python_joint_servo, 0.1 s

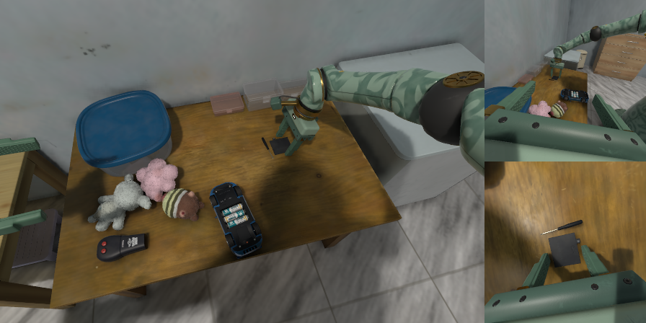R joints 100 26 -109 43 -79 64 -104, 711 -241 15, -2 30 -95, 100 5 -1, 61. L joints 31 61 -4 112 -69 72 -99, 550 236 294, 19 -95 -24, -98 -17 -9, 110. Torso joints 5. Camera 316 -16 609, 52 -13 -85, -24 -97 0
right.servo_j([1.752, 0.450, -1.900, 0.751, -1.383, 1.121, -1.807])
right.gripper.move(0.061)
left.servo_j([0.548, 1.064, -0.077, 1.949, -1.200, 1.250, -1.728])
left.gripper.move(0.110)
torso.move(0.005)

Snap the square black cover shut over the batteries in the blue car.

right.servo_j([1.748, 0.444, -1.898, 0.739, -1.381, 1.124, -1.815])
right.gripper.move(0.057)
left.servo_j([0.549, 1.064, -0.078, 1.949, -1.200, 1.250, -1.727])
